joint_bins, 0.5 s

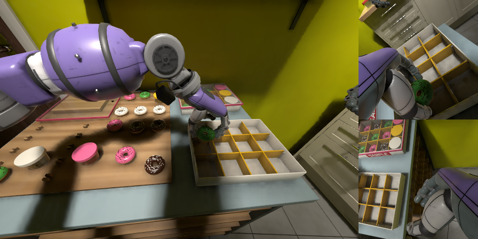R joints 132 84 -65 75 -63 111 -149, 411 -440 182, -41 68 -61, 81 -3 -59, 39, tips 15 20 124, 21 74 125, 4 74 125, -12 75 122. L joints 134 23 -84 105 102 -60 -9, 448 -97 75, 0 1 -100, 0 100 1, 50, tips 15 -14 125, 23 -79 125, 6 -79 125, -10 -42 60. Torso joints 234. Base. Camera 221 -6 324, 76 -5 -65, -7 -100 0

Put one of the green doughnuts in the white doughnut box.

129 128 128 128 128 129 128 104 128 128 128 128 128 128 128 128 128 128 128 128 131 97 121 113 118 136 145 92 128 128 128 128 128 128 128 128 128 128 128 128 127 128 128 128
